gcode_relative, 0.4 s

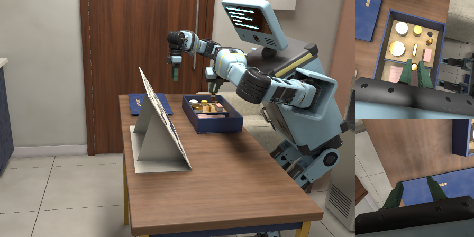R 515 -315 127, 0 0 -100, -1 100 0, 55. L 384 -8 145, 0 -50 -87, -100 0 0, 15. Base. Camera 843 1507 589, -18 -92 -35, -98 18 4

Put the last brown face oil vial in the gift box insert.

T2 G91 G1 X-25.1 Y-56.3 Z-4.1 A0.0 B0.0 C0.0 S9.4
